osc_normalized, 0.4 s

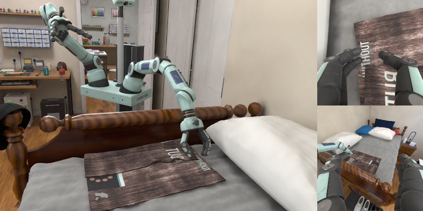R 710 242 1450, 30 87 -39, 94 -33 0, 152, tips 0 -92 177, 15 91 178, -15 91 178. L 602 912 948, 31 41 -86, 71 -70 -8, 46, tips 0 35 176, 15 -33 178, -15 -33 178. Camera 1598 1186 1526, -85 -42 -32, -46 89 5

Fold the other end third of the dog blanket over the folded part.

[0.000, 0.000, 0.000, 0.000, 0.000, 0.000, -1.00, 0.000, 0.000, 0.000, 0.000, 0.000, 0.000, 0.000, 0.000, 0.000, 0.145, 0.177, -0.071, 0.167, -0.109, -0.009, 0.14, 0.000, 0.035, 0.000, 0.000, -0.030, 0.000, 0.000, -0.032, 0.001]
